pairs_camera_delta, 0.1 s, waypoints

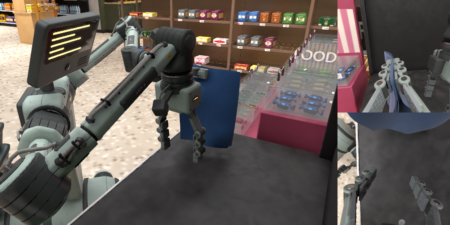R 28 82 635, 7 88 47, 79 25 -57, 78. L 83 -95 678, 79 25 -56, -60 14 -79, 3. Camera 1350, -1 -91 -41

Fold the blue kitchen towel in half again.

R: position x=+0 y=-1 z=+0 rotation rx=-0.1 ry=-0.7 rz=-0.3 grip=-1 | L: position x=+20 y=-17 z=+36 rotation rx=-0.7 ry=+0.0 rz=+0.5 grip=-3
